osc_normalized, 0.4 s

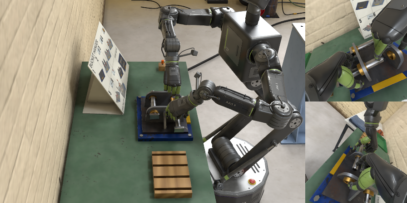R 442 155 963, -1 -2 -100, 23 97 -2, 41, tips 15 9 124, 15 86 125, 6 44 74, -10 40 66, -22 39 60. L 473 271 936, -10 -25 -96, -97 23 4, 39, tips 15 -10 125, 15 -84 125, 6 -43 73, -10 -41 63, -22 -40 57. Base. Camera 1008 1538 2072, -25 -75 -61, -96 29 3

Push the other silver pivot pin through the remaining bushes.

[0.000, 0.000, 0.000, 0.000, 0.000, 0.000, 0.17, 0.000, -0.006, 0.006, 0.000, 0.000, 0.000, 0.000, 0.000, 0.000, 0.000, 0.000, 0.000, 0.000, 0.000, 0.000, 0.014, 0.052, -0.001, -0.050, 0.015, 0.000, 0.20, 0.000, 0.000, 0.000, 0.001, 0.007, -0.001, 0.000, 0.000, 0.000, 0.000, 0.010, 0.011, 0.004, 0.004, 0.011, 0.000, 0.000, 0.000]
